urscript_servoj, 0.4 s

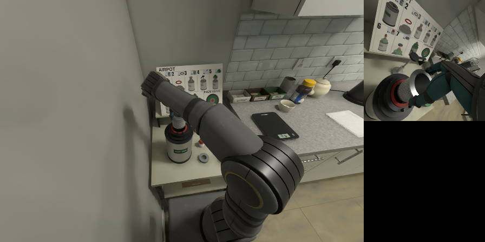R joints -92 1 -61 95 -37 79 84, 439 108 1107, 1 -1 -100, 67 -75 1, 68, tips 13 0 105, 18 81 106, 4 81 105. Torso joints 505. Base. Camera 20 148 1480, 70 -9 -71, -13 -99 0
servoj([-1.6024, 0.0102, -1.0653, 1.6576, -0.6505, 1.3817, 1.4737])
rq_move(40)
set_thumb([0.013, 0.000, 0.105])
set_index([0.018, 0.081, 0.106])
set_middle([0.004, 0.081, 0.105])
set_torso([0.505])
set_base([0.000, 0.000, 0.0000])

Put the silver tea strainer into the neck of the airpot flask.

servoj([-1.5928, 0.0160, -1.0576, 1.7396, -0.6566, 1.3122, 1.5251])
rq_move(87)
set_thumb([0.014, 0.009, 0.105])
set_index([0.017, 0.074, 0.107])
set_middle([0.004, 0.079, 0.105])
set_base([0.000, 0.000, 0.0002])
